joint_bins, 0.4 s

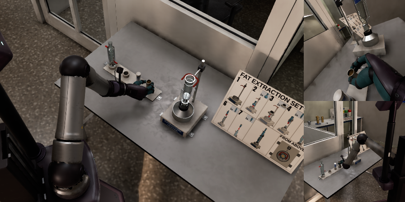R joints -69 58 -9 96 81 -53 46, 493 430 72, 69 55 -47, 62 -78 0, 22, tips 15 26 124, 24 61 126, 6 63 125, -10 41 58, -21 41 53. Torso joints 524. Camera 186 -461 1313, 20 53 -83, 95 -30 3

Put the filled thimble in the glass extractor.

131 100 127 143 130 131 113 18 128 128 128 128 127 128 128 128 128 128 129 127 127 129 126 128
